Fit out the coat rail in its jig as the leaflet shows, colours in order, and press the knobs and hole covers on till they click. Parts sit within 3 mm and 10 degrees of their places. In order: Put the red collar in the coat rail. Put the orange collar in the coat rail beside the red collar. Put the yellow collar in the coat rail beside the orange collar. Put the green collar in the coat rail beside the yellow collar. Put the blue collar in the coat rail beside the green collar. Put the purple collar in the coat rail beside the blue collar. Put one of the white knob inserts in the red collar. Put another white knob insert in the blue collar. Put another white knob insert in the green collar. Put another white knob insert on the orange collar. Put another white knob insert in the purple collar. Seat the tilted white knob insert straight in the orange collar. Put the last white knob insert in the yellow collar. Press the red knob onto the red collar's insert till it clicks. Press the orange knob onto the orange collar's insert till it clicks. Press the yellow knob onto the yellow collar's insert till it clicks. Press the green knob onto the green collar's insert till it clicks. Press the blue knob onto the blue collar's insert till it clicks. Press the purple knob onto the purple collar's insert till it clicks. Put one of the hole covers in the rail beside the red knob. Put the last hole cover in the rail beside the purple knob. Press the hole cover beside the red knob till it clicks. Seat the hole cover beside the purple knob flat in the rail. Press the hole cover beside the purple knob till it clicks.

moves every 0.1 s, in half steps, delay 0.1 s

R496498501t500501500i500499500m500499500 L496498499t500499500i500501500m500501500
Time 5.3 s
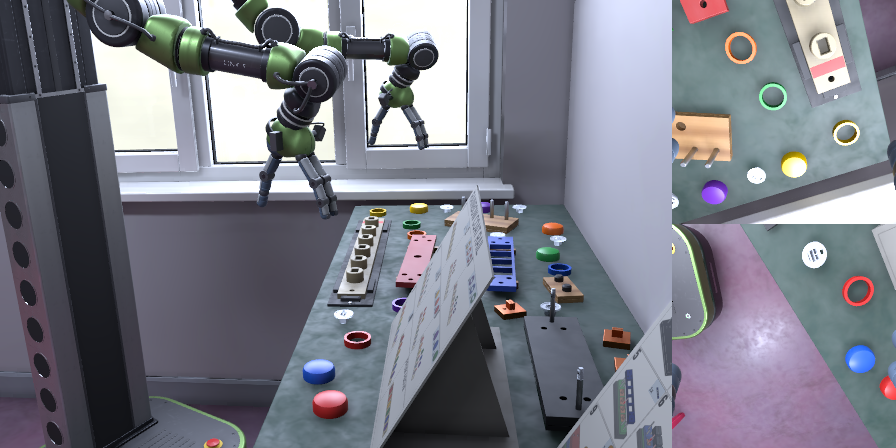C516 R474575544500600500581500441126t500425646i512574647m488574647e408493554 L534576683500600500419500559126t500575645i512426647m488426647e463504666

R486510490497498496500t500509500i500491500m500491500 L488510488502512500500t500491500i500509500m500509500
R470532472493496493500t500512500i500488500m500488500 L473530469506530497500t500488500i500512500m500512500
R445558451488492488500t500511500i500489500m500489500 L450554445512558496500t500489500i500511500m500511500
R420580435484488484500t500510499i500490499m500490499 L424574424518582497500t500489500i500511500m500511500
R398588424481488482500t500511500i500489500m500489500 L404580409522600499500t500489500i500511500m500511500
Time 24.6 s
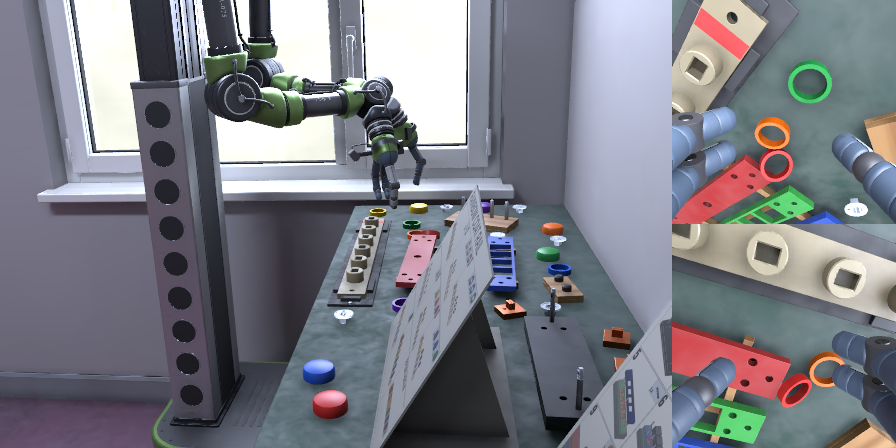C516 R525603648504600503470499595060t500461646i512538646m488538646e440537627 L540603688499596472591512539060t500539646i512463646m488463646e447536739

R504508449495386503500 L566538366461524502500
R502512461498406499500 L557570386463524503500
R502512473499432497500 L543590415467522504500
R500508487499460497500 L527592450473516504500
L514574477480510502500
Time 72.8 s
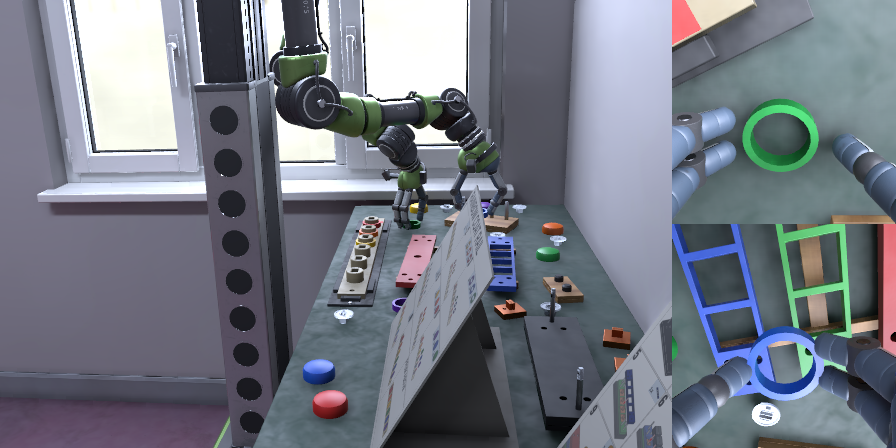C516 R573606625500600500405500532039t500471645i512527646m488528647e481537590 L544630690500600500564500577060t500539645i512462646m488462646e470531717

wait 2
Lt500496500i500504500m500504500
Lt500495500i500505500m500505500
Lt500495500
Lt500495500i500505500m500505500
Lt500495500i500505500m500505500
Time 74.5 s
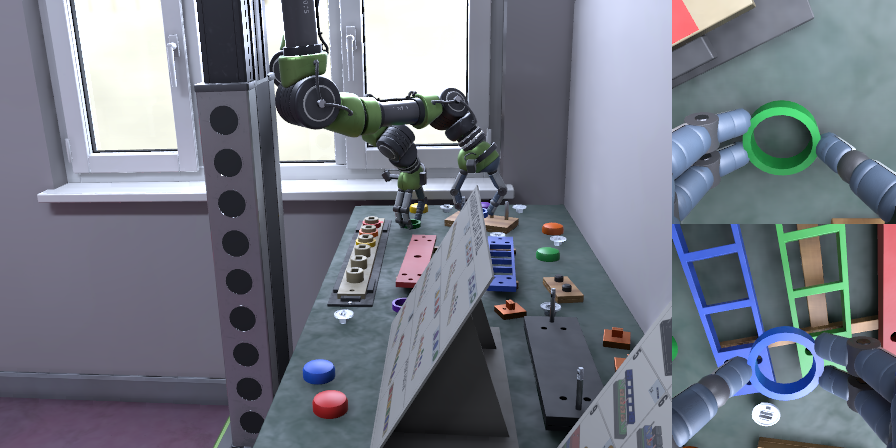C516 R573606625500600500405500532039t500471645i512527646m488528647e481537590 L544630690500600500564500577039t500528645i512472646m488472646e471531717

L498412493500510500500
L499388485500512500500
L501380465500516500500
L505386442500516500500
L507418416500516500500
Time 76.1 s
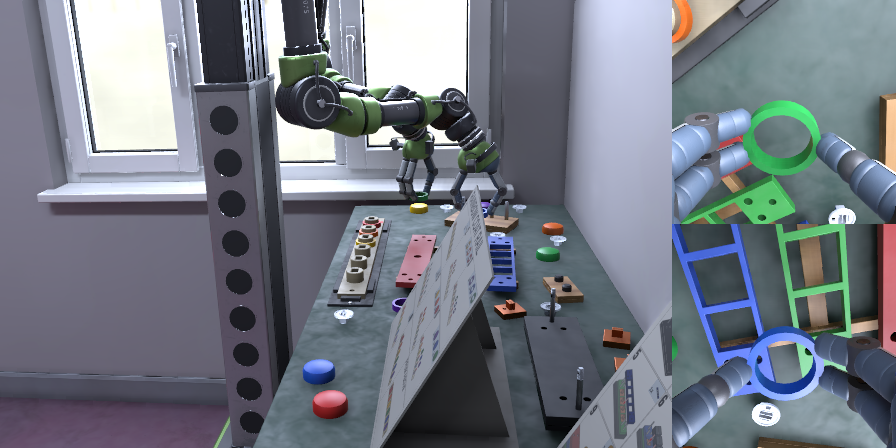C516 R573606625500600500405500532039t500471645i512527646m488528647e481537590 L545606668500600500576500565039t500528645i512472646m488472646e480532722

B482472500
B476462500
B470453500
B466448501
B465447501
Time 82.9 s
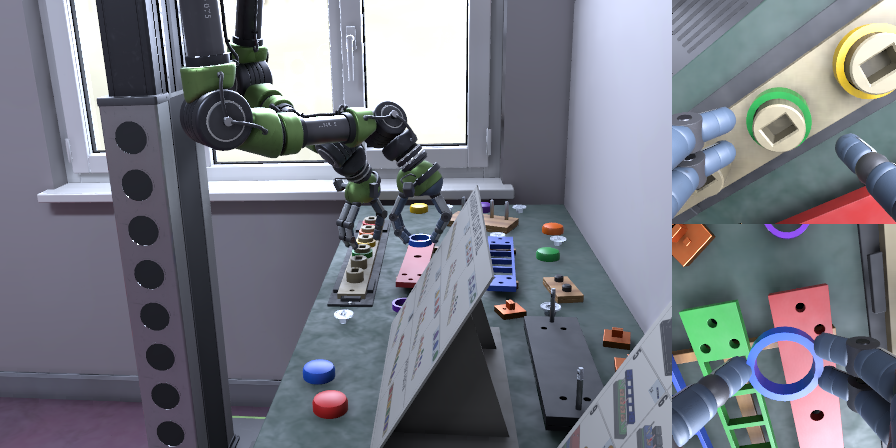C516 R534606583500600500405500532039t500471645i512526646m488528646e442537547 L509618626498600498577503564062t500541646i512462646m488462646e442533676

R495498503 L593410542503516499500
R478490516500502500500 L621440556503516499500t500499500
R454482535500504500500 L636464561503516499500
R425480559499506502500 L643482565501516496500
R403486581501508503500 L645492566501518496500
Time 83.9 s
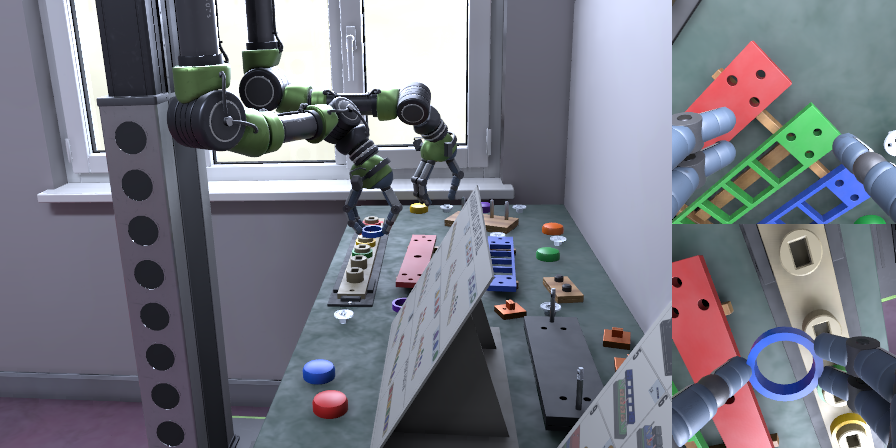C516 R510607603499600500408499539039t500471645i512526646m488528646e439537544 L557603647498600499589502545060t500539646i512462646m488462646e456537657

R469578523501506503500 L584516539501510496500
R484552509 L549514523
hold
R496510501502500501500
hold
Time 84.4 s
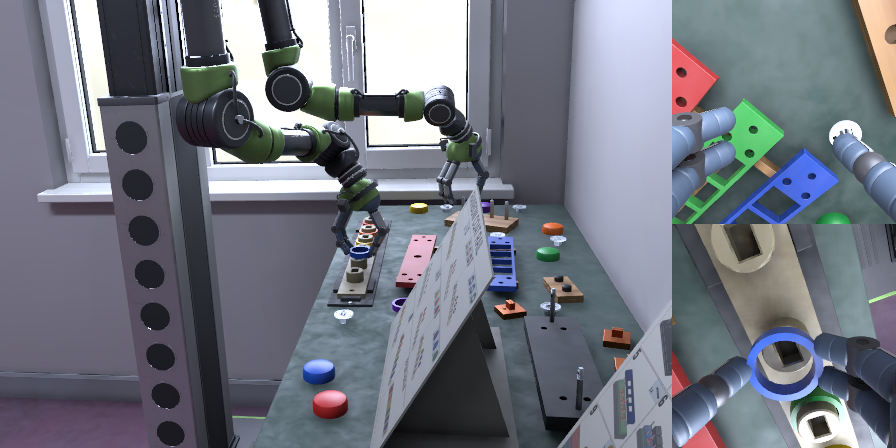C516 R505619607498600501409498542039t500471645i512526646m488528646e442537547 L571606654499600500592501540060t500539646i512462646m488462646e469536655

hold
hold
hold
R496500499
R495500496 L498498499
R493502496
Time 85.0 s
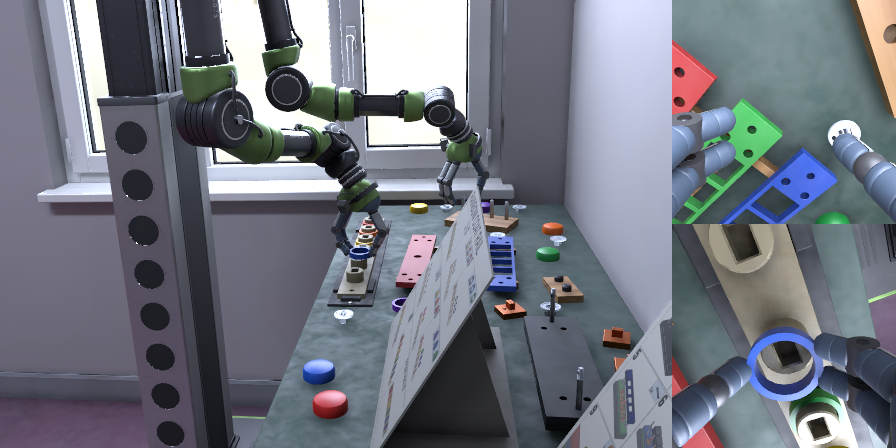C516 R505620607497600501409497542039t500471645i512526646m488528646e442537547 L571606654500600500592500540060t500539646i512462646m488462646e470536655

R495506496
R498508499
R498510499
R499512502
R498512499
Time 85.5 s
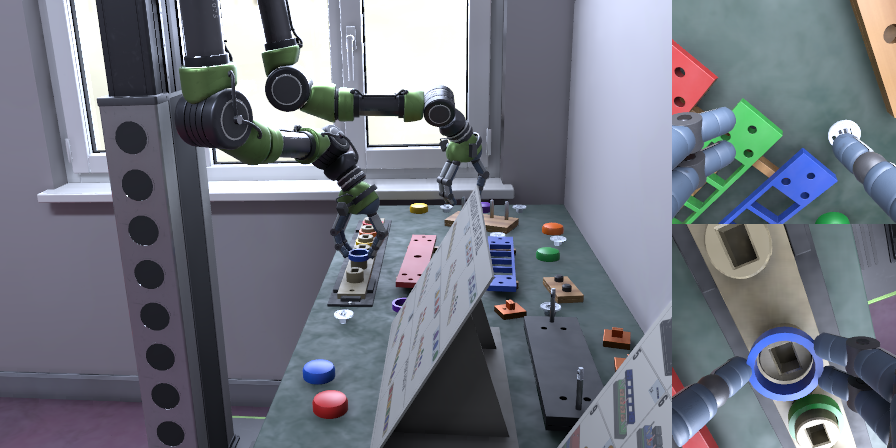C516 R504621607497600501409497542039t500471645i512526646m488528646e442537547 L571606654500600500592500540060t500539646i512462646m488462646e470536655

R498514499
R497516497
R498498499
R497494497
R498490499
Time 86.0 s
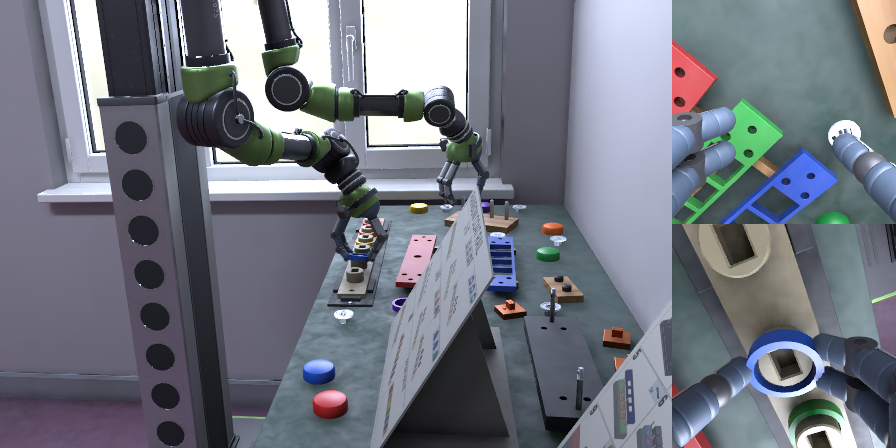C516 R504623607497600501409497542036t500473645i512525646m488526646e442537548 L571606654500600500592500540060t500539646i512462646m488462646e470536655

hold
hold
hold
R498500499
R498504499
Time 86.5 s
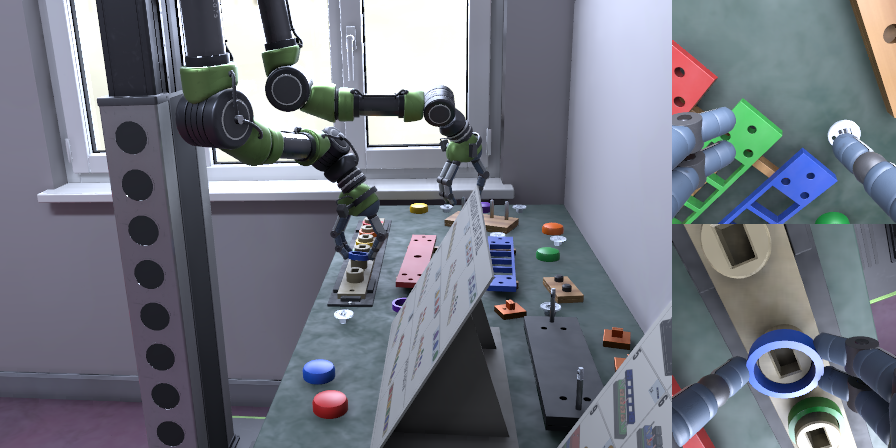C516 R504622607497600501409497542038t500471645i512526647m488528646e442537547 L571606654500600500592500540060t500539646i512462646m488462646e470536655

R498508499
R498512499
R498514499
R498516499
R498516499
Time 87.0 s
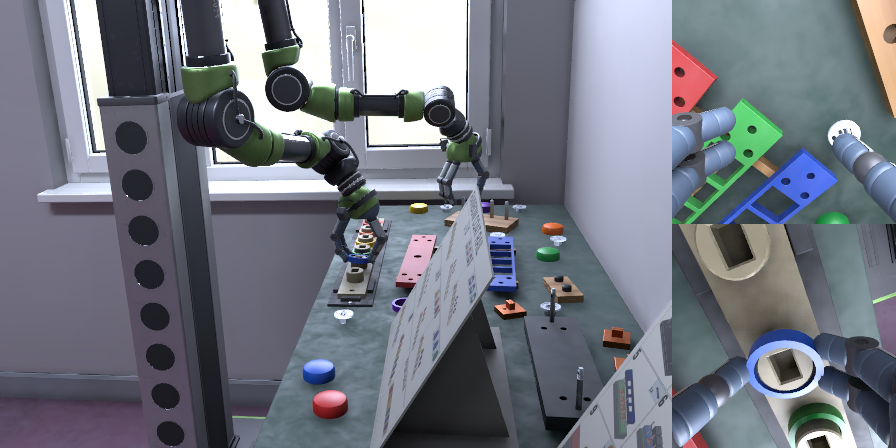C516 R504624607497600501409497542038t500471645i512526647m488528646e442537548 L571606654500600500592500540060t500539646i512462646m488462646e470536655

R498498499
hold
hold
hold
hold
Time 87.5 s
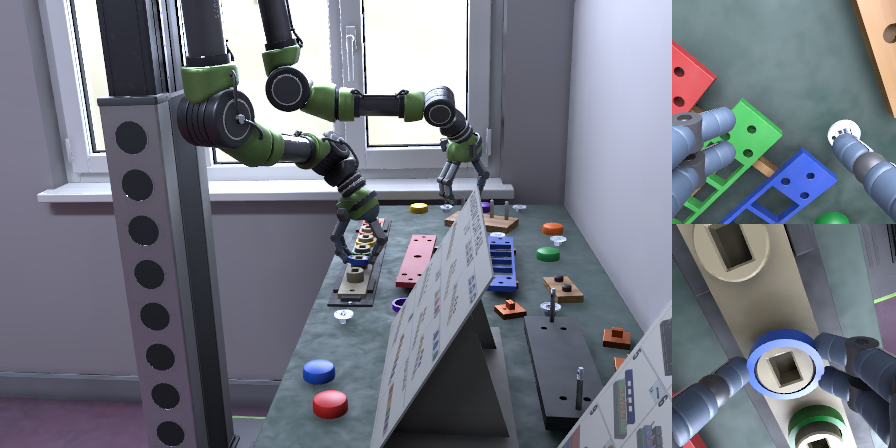C516 R504624607497600501409497542039t500471645i512526647m488528646e442537548 L571606654500600500592500540060t500539646i512462646m488462646e470536655

hold
hold
Rt500511498i500491498m500489498 L511492499
Rt500504499i500497499m500496499 L524486498500502500500
Rt500499500i500501500m500501500 L546484496
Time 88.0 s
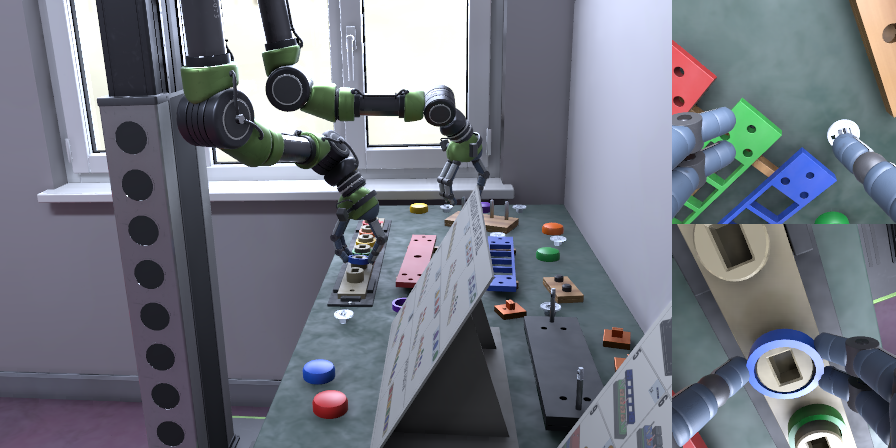C516 R504624607497600501409497542039t500471645i512526647m488528646e442537548 L571605654500600500592500540060t500539646i512462646m488462646e470536655

Rt500498500i500502500m500502500 L559488495499504502500
Rt500497500i500503500m500503500 L569498496
R500496500t500496500i500504500m500504500 L571506495499504502500
R498472499t500491500i500510500m500508500 L565524496
R500446494t500493500 L554538495500504500500
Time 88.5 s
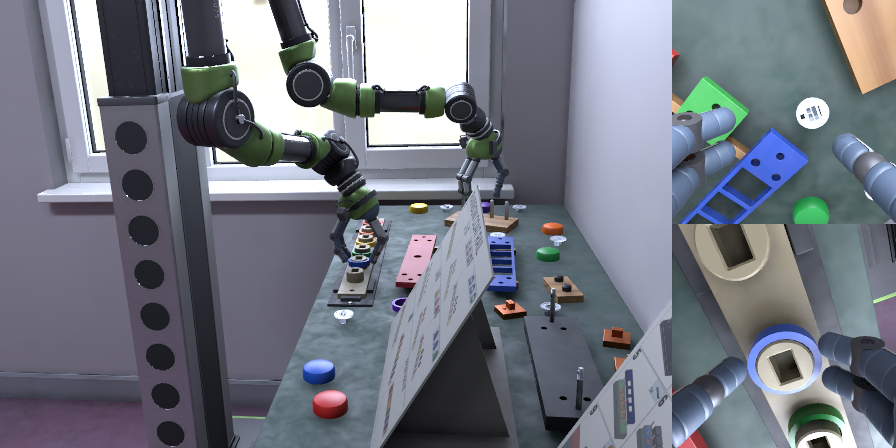C516 R504623607497600501409497542047t500467645i512530647m488532646e442537548 L584605653498600500592502538060t500539646i512462646m488462646e482534654

R511418468500492500500 L539554496500504500500
R523406438500486500500 L528562497
R538418399499480497500 L516566497500504500500
R549440373499476497500 L509566499
R558466355499476497500 L503556499
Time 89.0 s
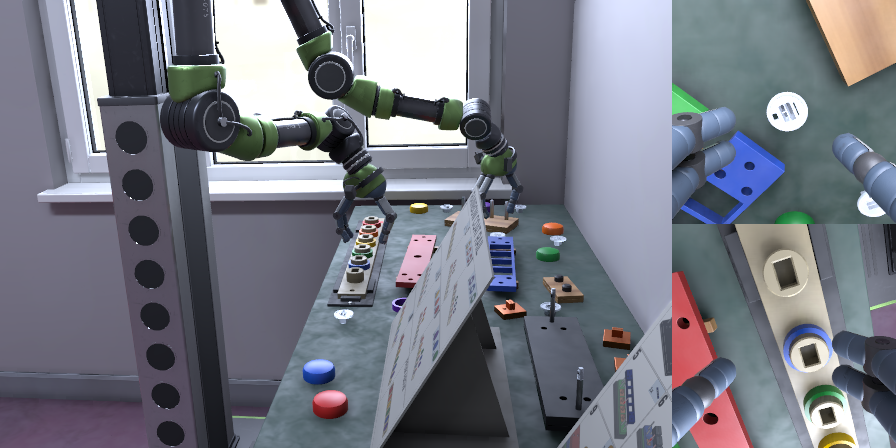C516 R508609597497600501406497535060t500461645i512538647m488538646e437537541 L591616652498600500593502536060t500539646i512462646m488462646e494530653

R559484349499476497500 L500544500498502499500
R560500347499476496500 L498526499
R558518353497476495500
R547554381497476495500 L497504501500500500500
R533590414497478495500
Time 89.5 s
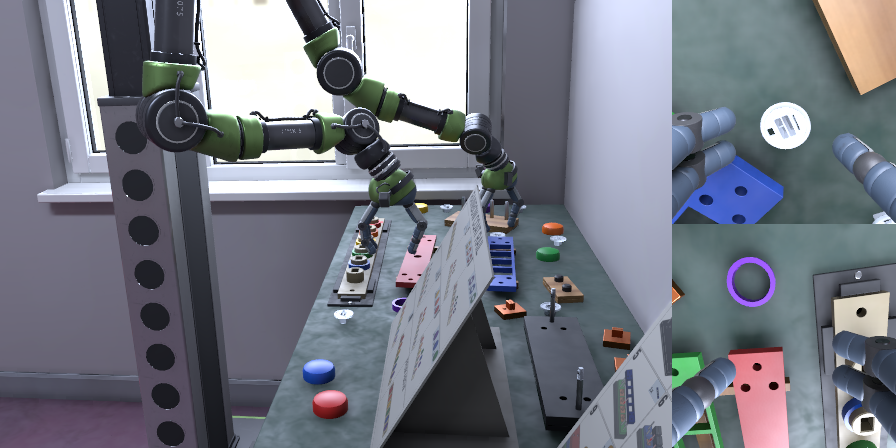C516 R520607568498600501402498519060t500461645i512538647m488538646e425535540 L591624652498600499594503535060t500539646i512462646m488462646e499528653

R519600449499482496500
R509590473499486496500
R501560490
hold
hold
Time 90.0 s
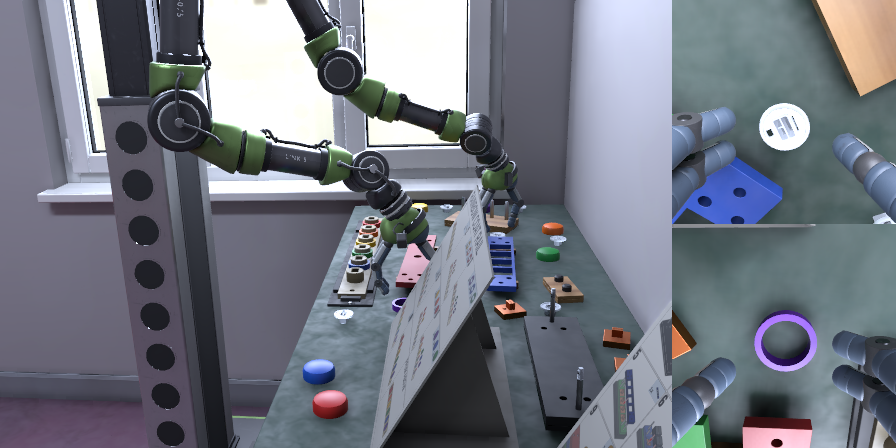C516 R523623560500600500400500508060t500461645i512538647m488538646e427536544 L591624652497600499594503535060t500539646i512462646m488462646e499528653

hold
R498500499 L498498499
hold
R500502500 L498500499t500496499i500504500m500504500
R498510499 L501508498t500495499i500505500m500505500
R499520497 L503518499t500499500i500500501m500501500
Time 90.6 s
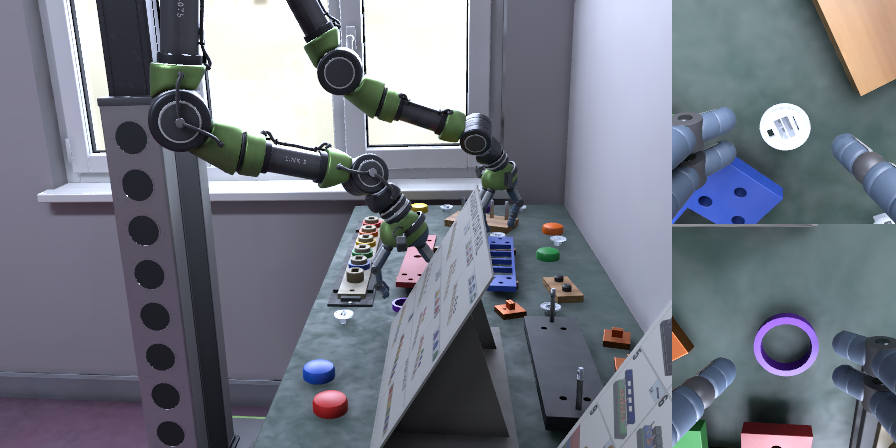C516 R523624560500600500400500508060t500461645i512538647m488538646e427536544 L591624652497600499594503535057t500538645i512463646m488463646e499528653

R499528497 L503526499t500496500i500503500m500503500
R499530497 L503528499t500498500
R498526499 L500524500t500495500i500504500m500504500
R498520499 L498518499t500500501i500500501m500501500
Li500500501
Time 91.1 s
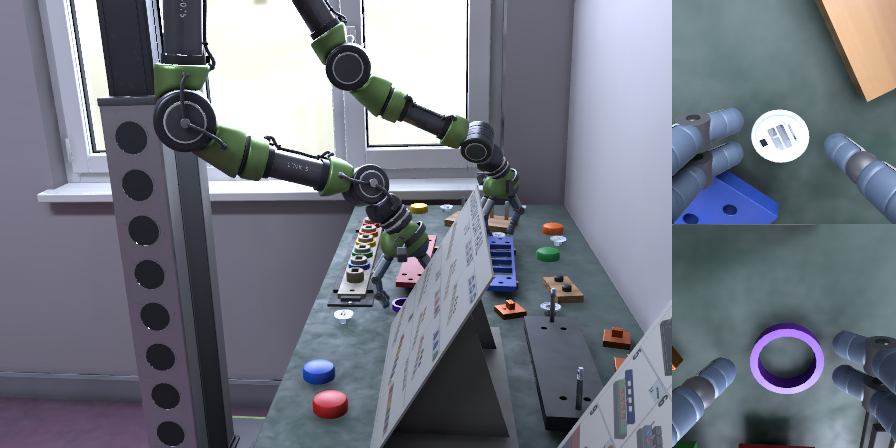C516 R523630559500600500400500508060t500461645i512538647m488538646e429536544 L592629652497600499594503535049t500533645i512467646m488468647e504526652

Lt500501500
R499500502
Li500500499
hold
hold
R498500499
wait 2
L497496501
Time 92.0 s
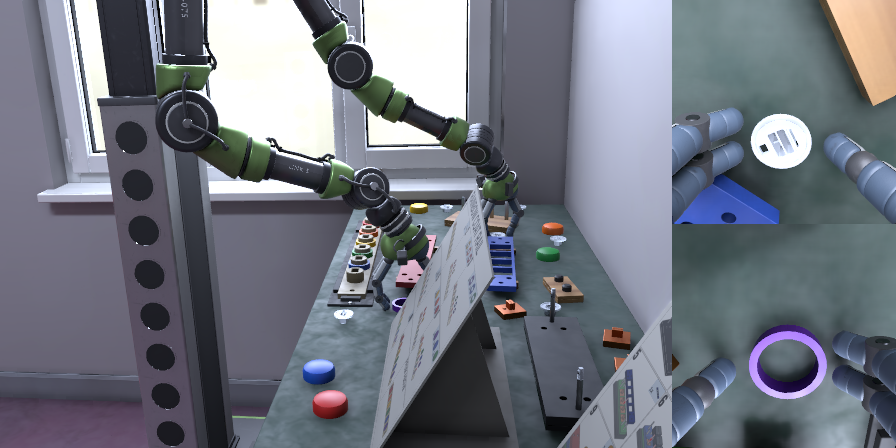C516 R524631560500600500400500508060t500461645i512538647m488538646e430536545 L592630652497600499594503535050t500534645i512467646m488467647e505525652

hold
hold
hold
Rt500504500i500496500m500496500 Lt500496500i500504500m500504500
Rt500505500i500495500m500495500 Lt500489500i500512500m500511500
Ri500495500 Lt500497500i500502500m500503500
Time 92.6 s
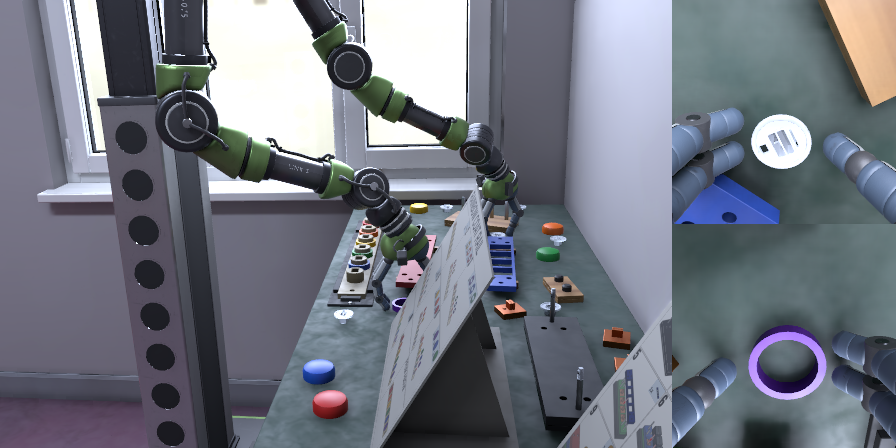C516 R523631560500600500400500508057t500462645i512537647m488536646e430536545 L592630652497600499594503535047t500532645i512468646m488469647e505526652

Rt500505500i500495500m500495500 Lt500498500i500502500m500502500
Rt500505500i500495500m500495500 Lt500496500i500505500m500504500
Rt500505500i500495500 Lt500493499i500505499m500505499
Rt500505500i500495500m500495500 Lt500497500i500502500m500503500
Rt500505500i500494500m500496500 Lt500498500i500501500m500502500
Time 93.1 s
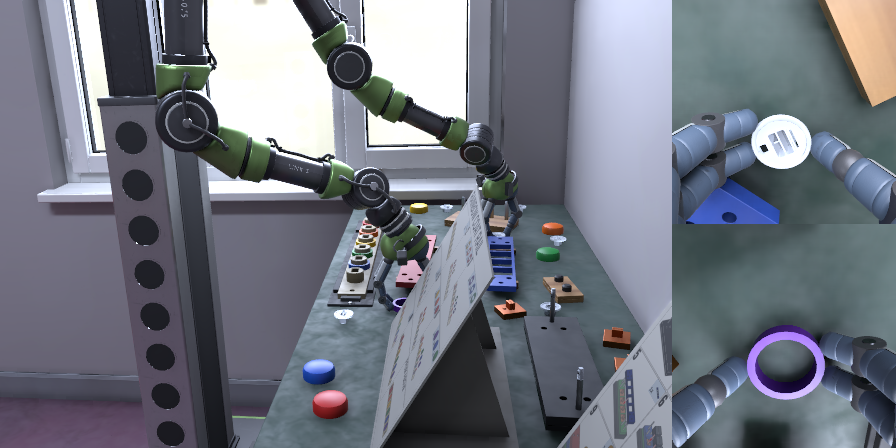C516 R523631560500600500400500508043t500469645i512530647m488530646e430536545 L592630652497600499594503535032t500524645i512476646m488476646e505526652

Rt500499500i500499500m500496500 Lt500493498i500505499m500505499
Rt500505499i500496499m500497500 Lt500488496i500510498m500510497
Rt500510497i500492497m500494498 Lt500487495i500510497m500511497
Rt500516496i500489497m500491498 Li500511497m500512497
Li500510497m500511497
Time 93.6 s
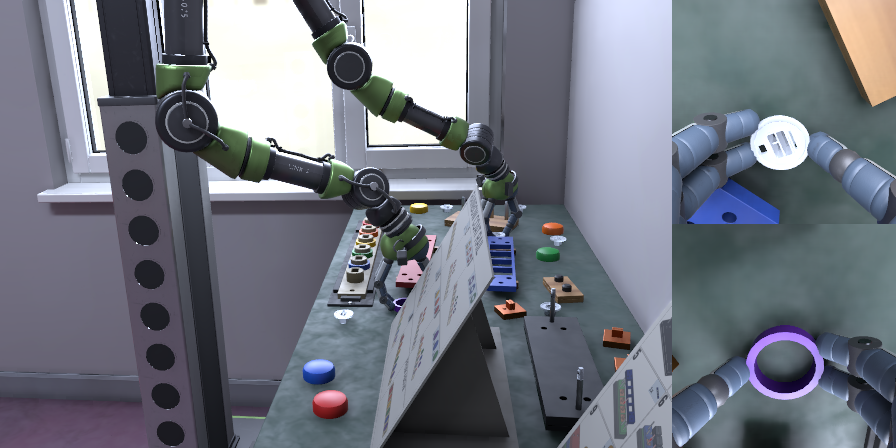C516 R523631560500600500400500508039t500471645i512528646m488528646e430536545 L592630652497600499594503535029t500522644i512477646m488476646e505526652

Ri500489497m500490497 Lt500489497
hold
Rm500489497
R498496499 L498494499500498500500
R498480499 L498466499500486500500
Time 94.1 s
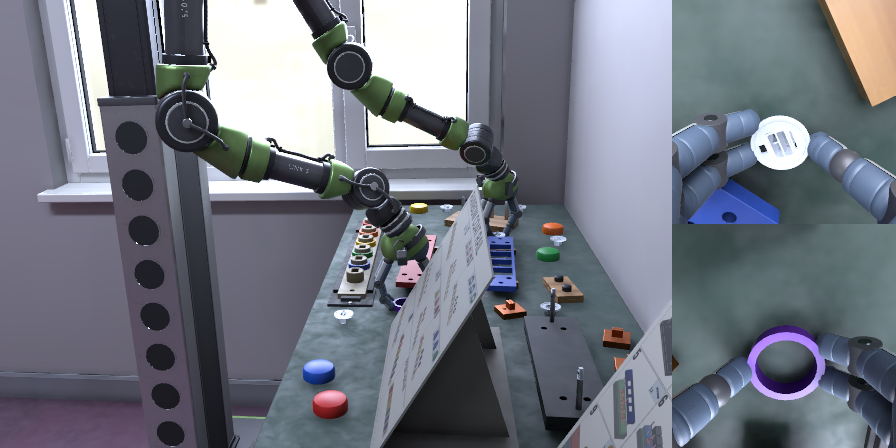C516 R523631560500600500400500508038t500472645i512528646m488528646e430536545 L592630652497600499594503535029t500522645i512477646m488477646e505526652

R497458501 L496430501500470500500
R497432503 L493388502501446498500
R494414504499500502500 L482362504501426498500
R489404509 L451370515501410498500
R485404518 L414398530502402501500
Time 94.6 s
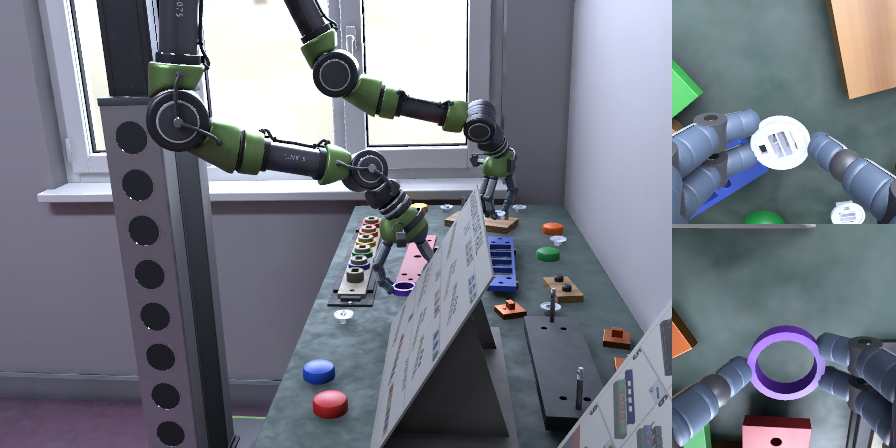C516 R523620560500600500400500508038t500472645i512528646m488528646e427536544 L591613653499600498580502560029t500522645i512477646m488477646e497529652

R472416533 L377438545502400501500
R460432550499500502500 L355468554502398501500t500489497i500509498
R449456563 L340488560502398501500
R442478573 L336496561501398503500
R438494578501500503500 L333498562501398503500t500490497m500510497
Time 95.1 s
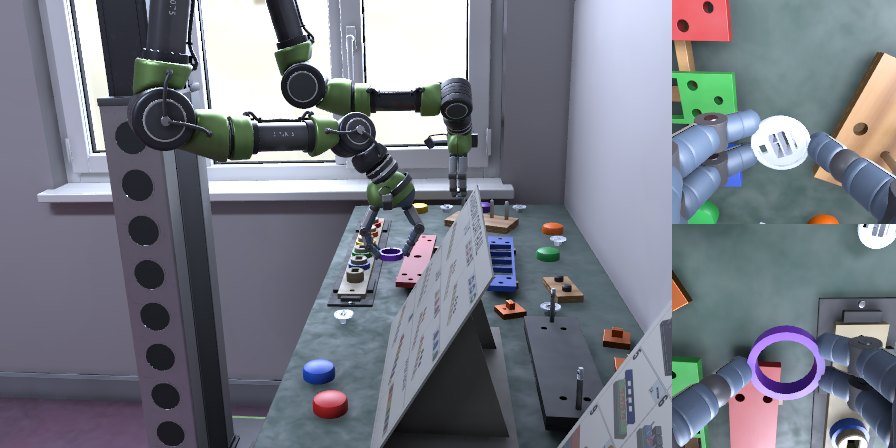C516 R517606568499600500400499508038t500472645i512528646m488528646e421534539 L567602662501600498524502597029t500523645i512477646m488477646e479535654

R437504580 L333500562501398503500
R440514579 L333500562502398501500
R441528575 L333500562503400497500
R450546561501500503500 L336500561504402495500
R461562548 L344502555504406495500
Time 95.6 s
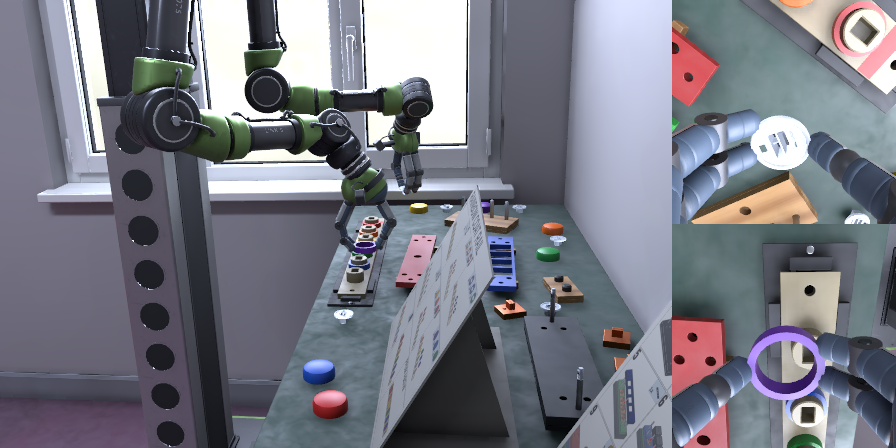C516 R505609583498600500400498508038t500472645i512528646m488528646e423534532 L535602674503600499458502591029t500523645i512477646m488477646e457537656

R475562530 L378512543501422503500
R487554514 L416522531497442509500i500508498
R494534504 L454520516497464509500t500491498
L478514508
hold
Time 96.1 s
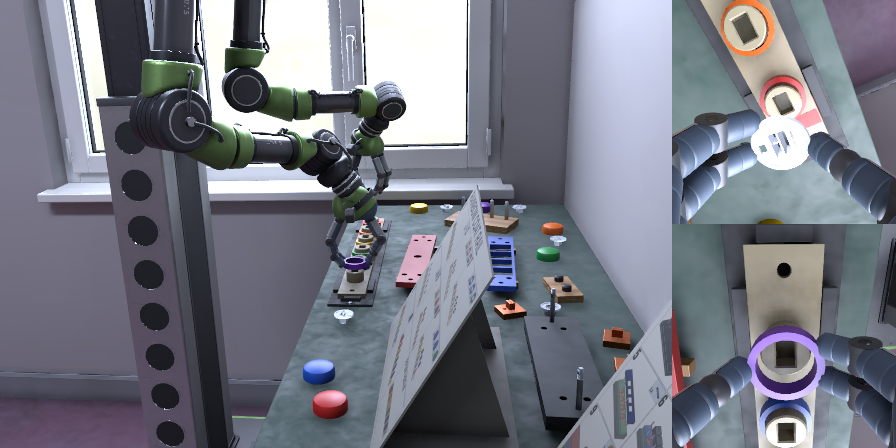C516 R501619588497600500400497508038t500472645i512528646m488528646e427534532 L515605681501600500423501564029t500523645i512477646m488477646e445536653

R498502499
L497500501499500502500i500507498m500508498
Lt500491497i500506498
hold
Lm500507498
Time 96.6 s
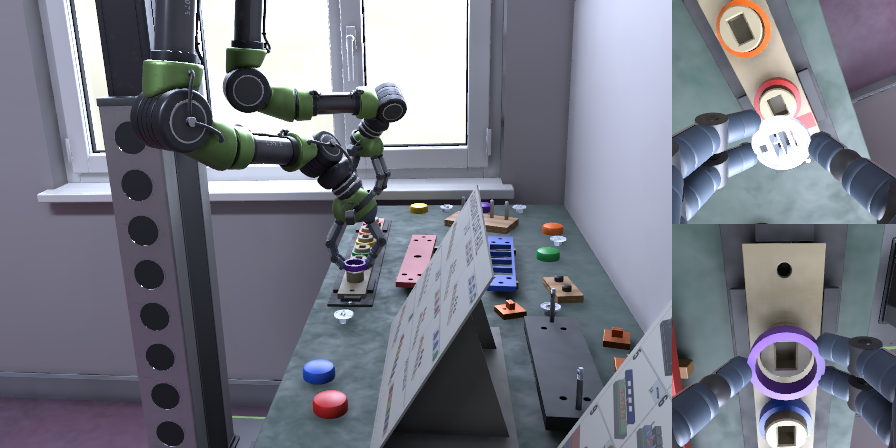C516 R501619588497600500400497508038t500472645i512528646m488528646e427535532 L515605681500600500422500562029t500523645i512477646m488477646e445536653

R498502499
R497506501
R497510501 L498498499t500491497i500507498m500509497
R497512501 Li500508498
R498512499 Lt500490497
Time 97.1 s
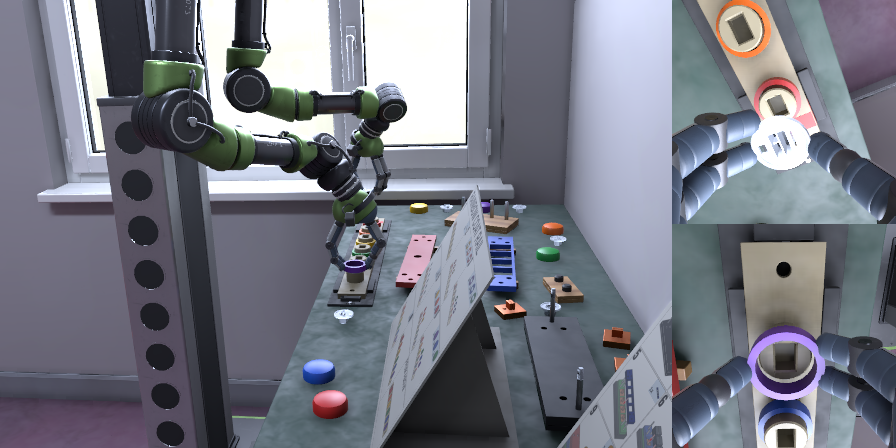C516 R501620588497600500400497508038t500472645i512528646m488528646e427535533 L515605681500600500422500562029t500523645i512477646m488477646e445536653

R498512499
R500512500 Lm500510498
R500512500
R498512499
R498512499
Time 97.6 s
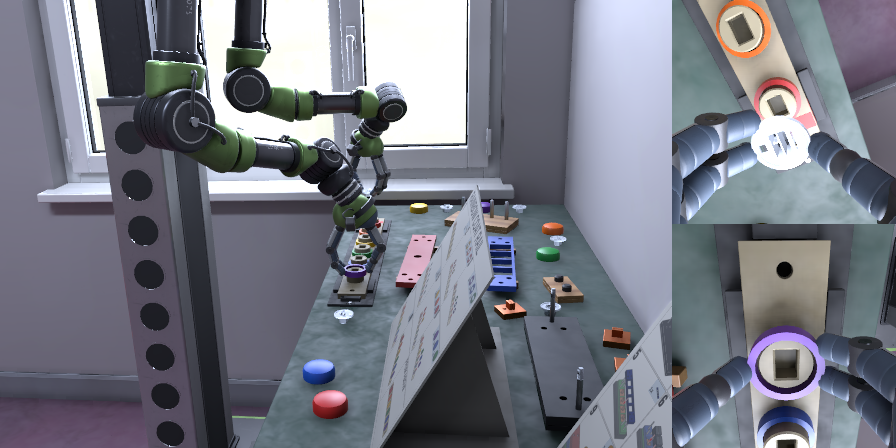C516 R501623588497600500400497508038t500472645i512528646m488528646e428535533 L515605681500600500422500562029t500523645i512477646m488477646e445536653

R498512499
R498512499
R498514499
R500512500 Lt500491497m500509497
R500508500
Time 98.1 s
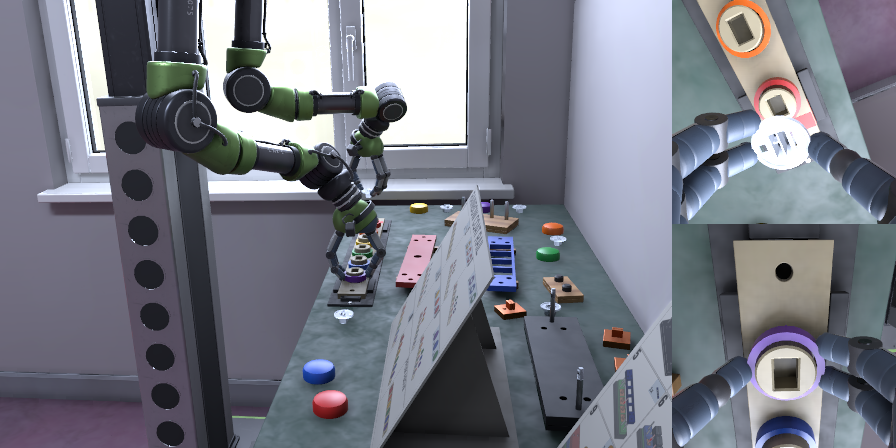C516 R501626588497600500400497508038t500472645i512528646m488528646e429535534 L515605681500600500422500562029t500523645i512477646m488477647e445536653

hold
R498502499
hold
hold
Rt500510497i500492498m500492498 L504504487495502496500
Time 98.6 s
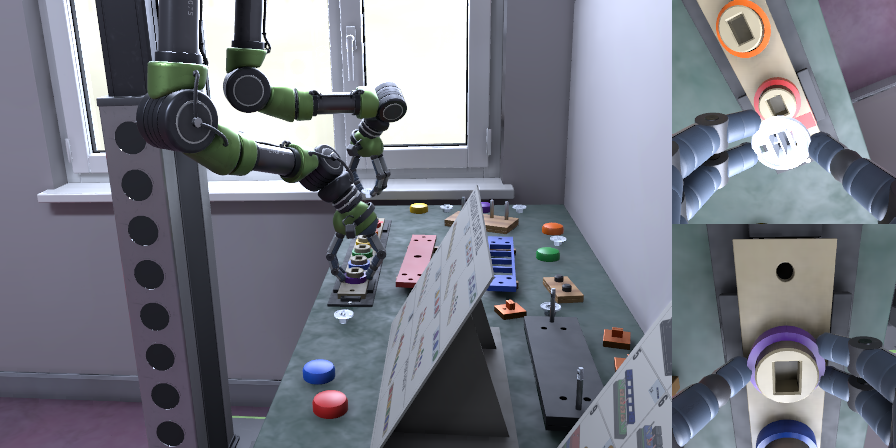C516 R501626588497600500400497508038t500472645i512528646m488528646e429535534 L515605681500600500422500562029t500523645i512477646m488477646e445536653

Rt500503499i500497499m500497499 L511510474490506492500
Rt500499500i500501500m500501500 L518514460484510486500
Rt500498500i500502500m500502500 L523516451478514484500
Rt500497500i500503500m500503500 L529510457472518484500
R500494500t500496500i500504500m500504500 L530502474468518489500
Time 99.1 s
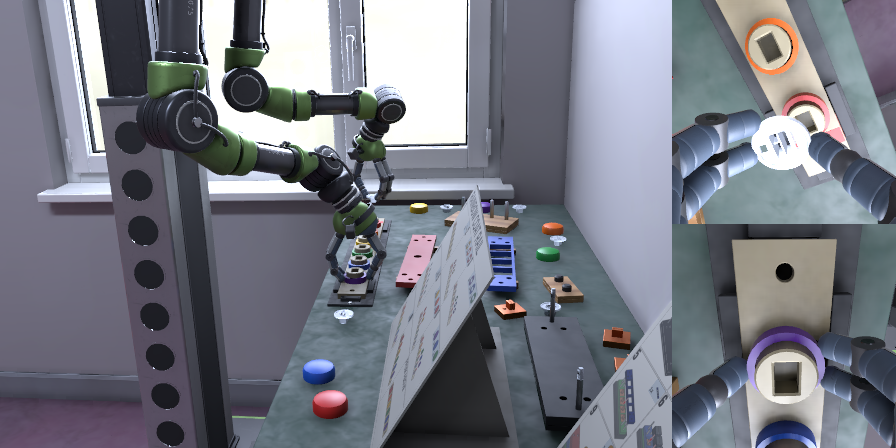C516 R501627588497600500400497508042t500470645i512529646m488530646e429535534 L518608675506599491426511566029t500523645i512478646m488477646e444535653

R500470500t500491500i500508500m500509500 L517494506475512498500
R499438497m500507500 L502492532492504506500
R496400482500502500500 L483502543511492510500
R489378456500506500500 L470516538528484510500
R481398413 L469534530532482506500
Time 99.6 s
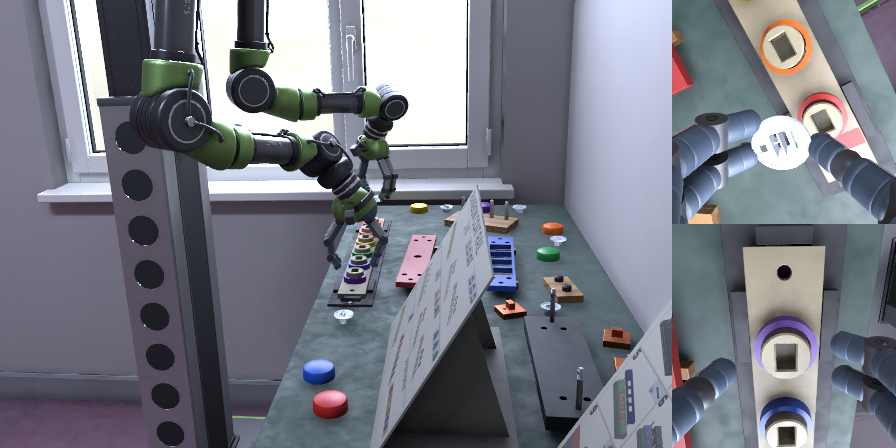C516 R501617587497600500400497509059t500461645i512537646m488537646e427534532 L520608677505598482428516568029t500523645i512478646m488477646e447536653

R473436373500508500500 L475546519528484505500
R468478344t500500501m500500501 L484548511518490502500
R467508335498508499500 L492540506
R470548353498508499500 L495526503
R475580380498508499500
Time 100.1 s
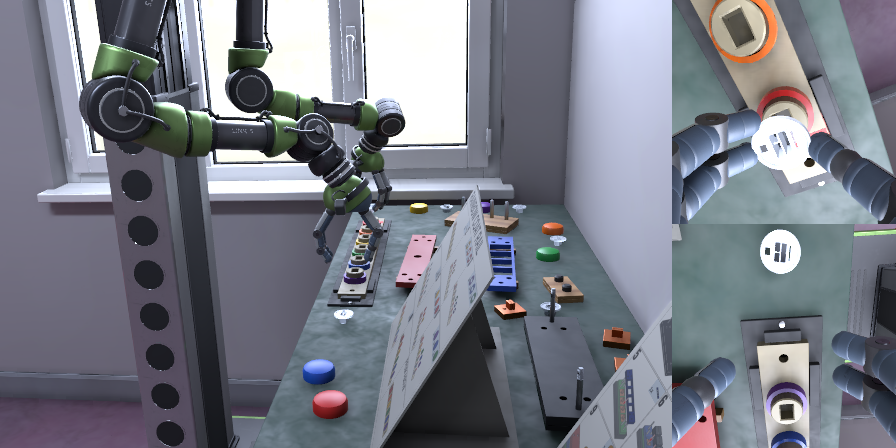C516 R496608561497600501401497513060t500461646i512537646m488538647e407528530 L516616681503600497422504563029t500523645i512478646m488477646e447536653

R483592420
R490586454499504497500
R496558480
hold
R499512497
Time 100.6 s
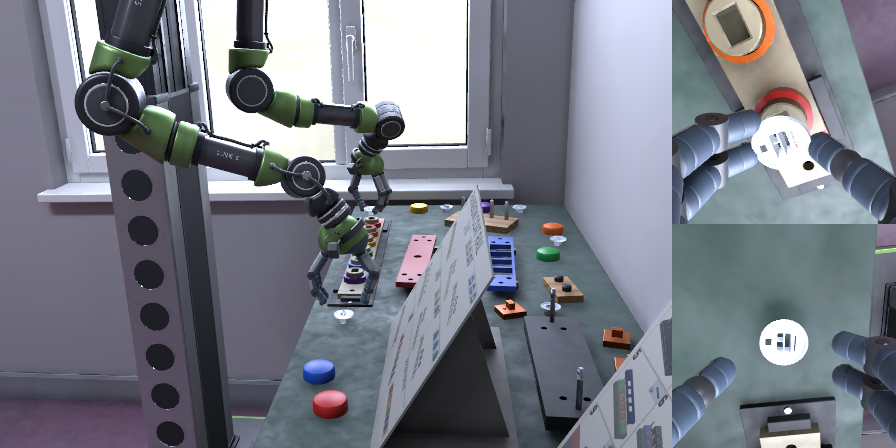C516 R494623549497600501401497516060t500461646i512538646m488538647e401527543 L516617681503600497422504563029t500523645i512478646m488477646e447536653

hold
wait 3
L500500500
R500500500 L500502500
R500502500 L502502501
hold
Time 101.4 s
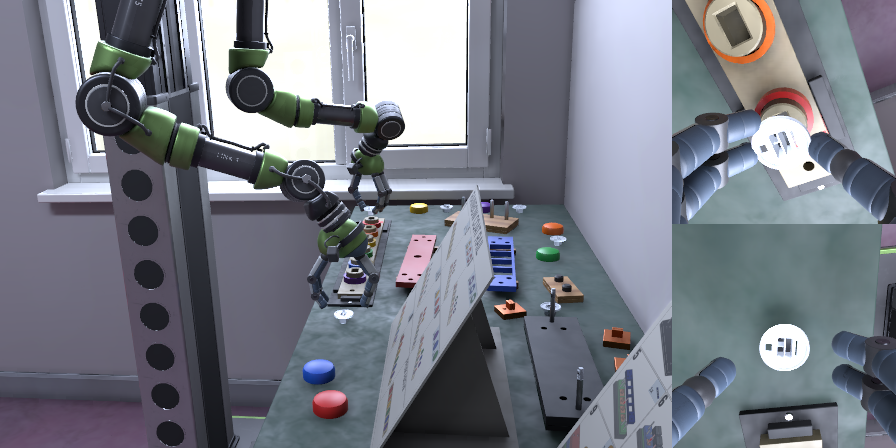C516 R494623548498600501401498517060t500461646i512538646m488538647e401528543 L516617681503600497422504563029t500523645i512478646m488477646e447536653

hold
hold
L498500499502492501500
L498500499504486499500
L498500499504486499500
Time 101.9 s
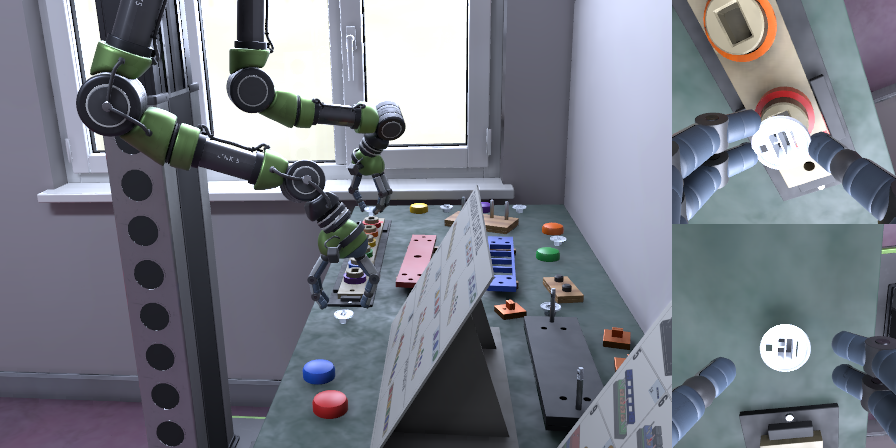C516 R494624549498600501401498517060t500461646i512538646m488538647e402528543 L516617681503600498421504562029t500523645i512478646m488477646e447536653

hold
hold
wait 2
Rt500504500i500496501m500496500
R500502500t500503499i500498500m500498499 L500504500
R501506498t500508499i500494500m500494499 L500508500
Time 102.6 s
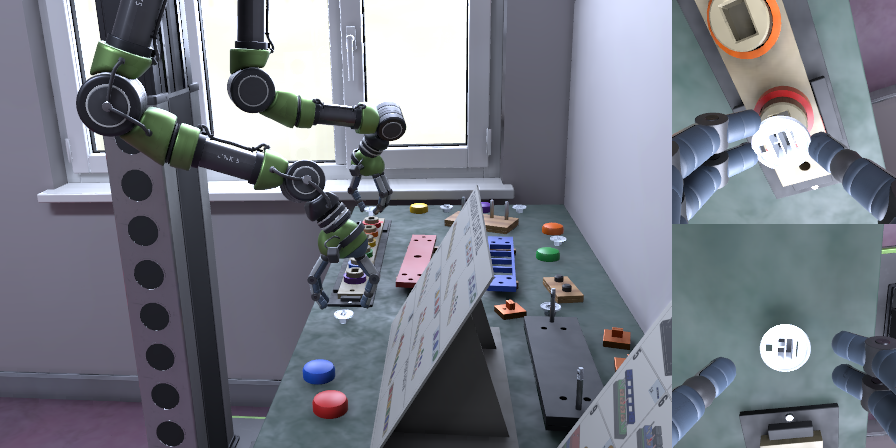C516 R494624549498600501401498517059t500461646i512537646m488537647e402528543 L516617681504600500418503558029t500523645i512478646m488477646e448536653

R501510498t500502500i500498500m500498500 L500512500
R499512497t500507499i500494499m500494499 L499512502
R498514499t500499500i500499500m500500501 L499510502
R498514499 L497508501
R498516499 L498506499
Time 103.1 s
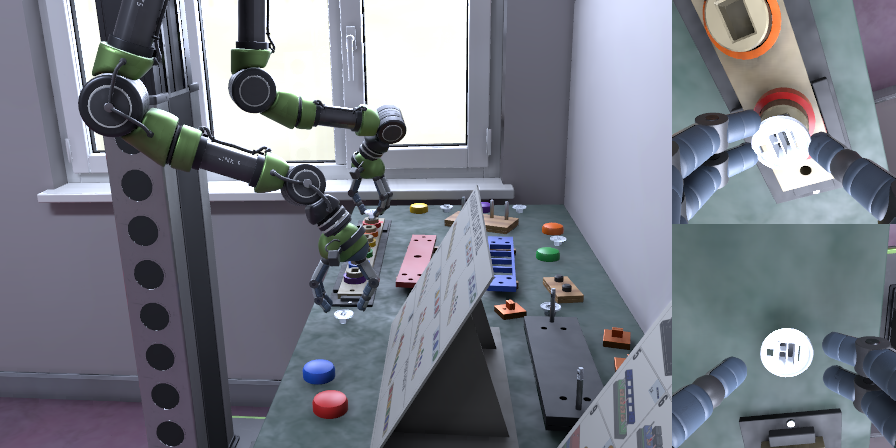C516 R494626548498600501401498516046t500468645i512531646m488531646e402528543 L516619681504600500418503558029t500523645i512478646m488477646e448536654

R498516499i500501500
R500516500i500501500 L500502500
R500516500 L500502500
R500512500
Lt500490498i500509498m500510497
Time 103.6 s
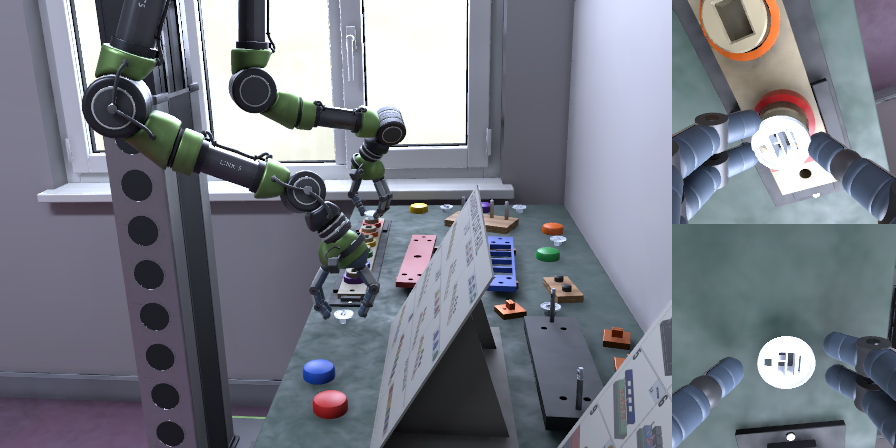C516 R494629548498600501401498517050t500466645i512533647m488533647e404529543 L516620681504600500418503558029t500523645i512478646m488477646e449536654

hold
Li500509497
hold
Lt500491497i500508497m500509497
Lt500491498i500506498m500508498
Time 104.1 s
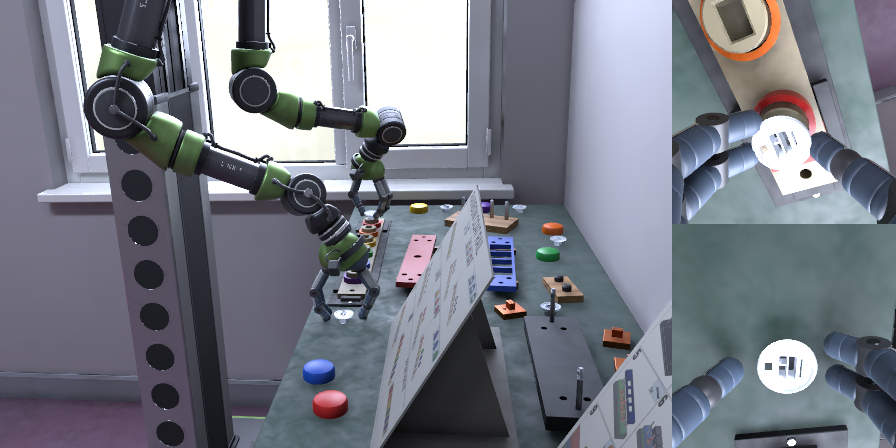C516 R494630548498600501401498517050t500466645i512533647m488533647e404529543 L516620681504600500418503558029t500523645i512478646m488478646e449536654

Lt500492498
L499504502t500491498
hold
hold
hold
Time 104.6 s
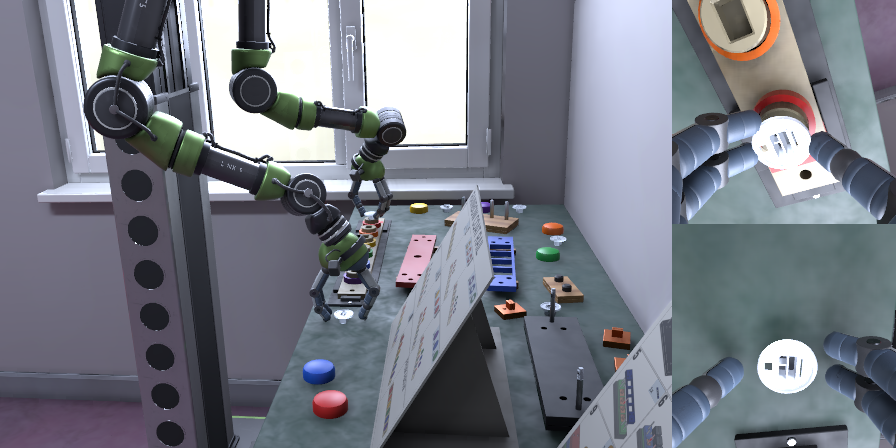C516 R494630548498600501401498517050t500466645i512533647m488533647e404529543 L516621681504600500418503558029t500523645i512478646m488477646e449536654

hold
L498502499t500492498m500507498
L498506499i500506499
L498510499
L500512500i500505499
